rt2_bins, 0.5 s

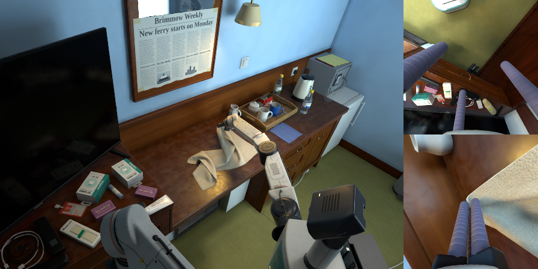R 303 -1141 75, 19 -73 -66, -80 27 -53, 9. L 574 147 481, 0 0 -100, 0 100 0, 116. Camera 453 425 1205, 0 -78 -62, -99 -7 9

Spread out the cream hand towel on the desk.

0 136 126 104 120 119 125 244 128 128 128 128 128 128 0
